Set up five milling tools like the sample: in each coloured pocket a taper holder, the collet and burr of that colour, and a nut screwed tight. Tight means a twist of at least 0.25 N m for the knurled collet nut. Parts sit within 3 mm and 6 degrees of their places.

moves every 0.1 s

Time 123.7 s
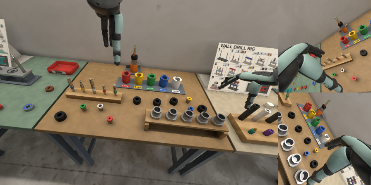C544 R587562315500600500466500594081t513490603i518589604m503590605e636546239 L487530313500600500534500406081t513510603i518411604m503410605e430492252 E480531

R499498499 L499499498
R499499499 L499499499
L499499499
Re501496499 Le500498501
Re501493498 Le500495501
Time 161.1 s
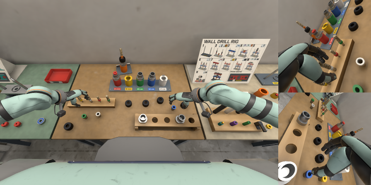C558 R550631312500600501411500546048t513509605i520569605m506570606e628576257 L425633316500600501448501414039t513486604i520435605m505435606e367564244 E500556

R519508458499496500500 L479535467499498500500
R514511471499497500500 L486538479
R509511483499498500500 L492536489
R504506492 L497526496
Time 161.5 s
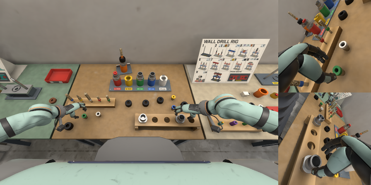C558 R557636298500600501409500542048t513509605i520569605m506570606e633571247 L418651306500600500450500414039t513486604i520435605m505435606e368569236 E500556

L500515499
L501506500
hold
hold
L500498499
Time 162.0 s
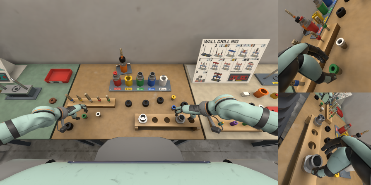C558 R557636298500600500409500542048t513509605i520569605m506570606e633571246 L418653306500600500450500414039t513486604i520435605m505435606e369572235 E500556

L500499499500499500500
R500504500e499507497 L500502500
R500514499 L500508500
R500518499t500502500i500499500m500499500 L500511500t500496500i500501500m500502500
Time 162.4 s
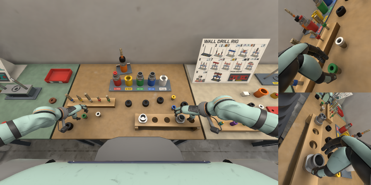C558 R557639298500600500409500542048t513509605i520569605m506570606e632574245 L418655306500600500450500413039t513486604i520435605m505435606e369574235 E500556

R500515500t500510499i499495500m500495499 L500510500t500492499i500504499m500504499
R500510499t500505500i500495500m500495500 L501506500t500494500i500505500m500505500
Rt500504500i500495500m500495500 Lt500496500i500505500m500505500
Rt500503500i500495500m500495500 L500499499t500497500i500504500m500505500
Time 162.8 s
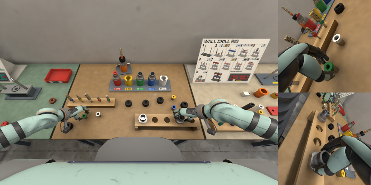C558 R557644298500600500409500542037t513515604i520565605m506565605e631577245 L418659306500600500450500413028t513480604i520440605m505440605e370577235 E500556

Ri500495500m500495500 L500499499t500497500i500505500m500505500
Rt500504500i500495500m500495500 Lt500497500i500505500m500505500
Rt500499500i500495500m500495500 Lt500497500i500504500m500505500
Rt499500500i500499500m500499500 Lt500501500i500505500m500501500
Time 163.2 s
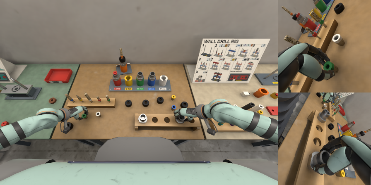C558 R557644298500600500409500542031t513516605i520560606m506560606e631577245 L418659306500600500450500413021t513479605i520445605m505445606e370577235 E500556

Rt501512498i499494499m499495498 Lt500499500i500501500m500501500
Rt502526493i499489497m499490496 Lt500493498i500502499m500503498
Rt503533488i498485495m499486494 Lt501486496i499504498m500506497
R500495500i498485495 L501494500t501487497
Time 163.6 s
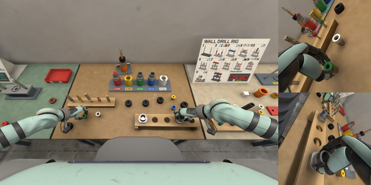C558 R557644298500600500409500542027t512519604i520558605m505559605e631577245 L418659306500600500450500413020t513478604i520446605m505446605e370577235 E500556

R500488500t504531488i498483494m500484494 L503487502i499505499
R500474501 L510474507
R499459501 L520458515
R498452507i497483495 L531449524t501487497i499507498m500507498
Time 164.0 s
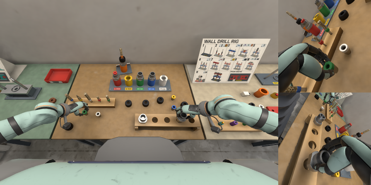C558 R557634298500600500409500542027t513519604i521558605m505559605e633570246 L423648310500600500450500413019t513477604i520445605m505446605e369573238 E500556

R497456517 L541447531t501486496
R495467530 L547454535t501485495i499508497m500508497
R492481544 L549468537
R490490553 L549482538i499508498
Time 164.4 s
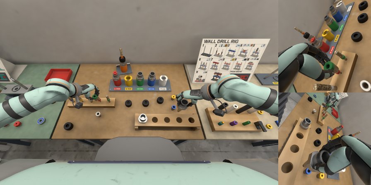C558 R554621311500600500409500542027t513519604i521558605m505559605e631566258 L443629325500600500451500413018t513477604i520446605m506446605e375579258 E500556

R490494556 L549492538
R489496556 L548496536
R489496555 L548498535
R489496555501500500500 L549498535
